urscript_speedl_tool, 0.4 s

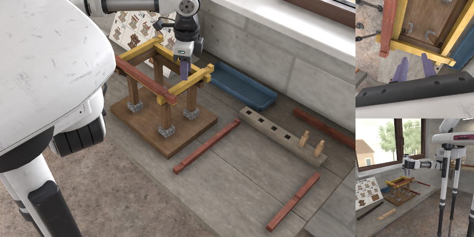R 19 636 813, 0 100 0, 23 0 97, 32. Base. Camera 925, -1 72 70, 100 1 0

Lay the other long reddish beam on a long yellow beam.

speedl(in_tool([-0.108, 0.032, 0.009, -0.01, 0.01, -0.73]), a=5)
rq_move(180)
set_base([0.000, 0.000, 0.000])
